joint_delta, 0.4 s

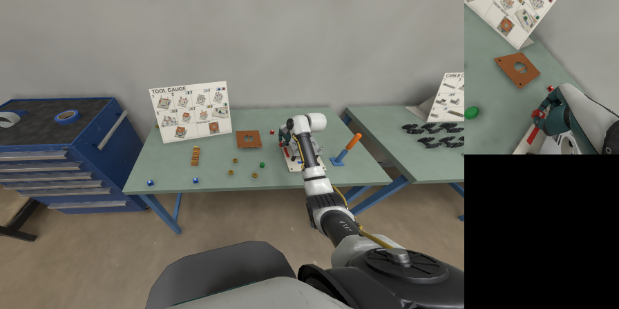R joints 31 26 83 30 -77 -9, 577 -391 946, 0 0 -100, 99 12 0, 2, tips 15 34 124, 16 59 125, 6 44 67, -10 40 59, -21 40 54. Torso joints 402. Base. Head -12 48. Camera 74 -21 1502, 65 -14 -75, -21 -98 0

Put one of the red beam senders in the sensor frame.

R604548370491512525498t502516495i503482493m500500497r500501498l500501497
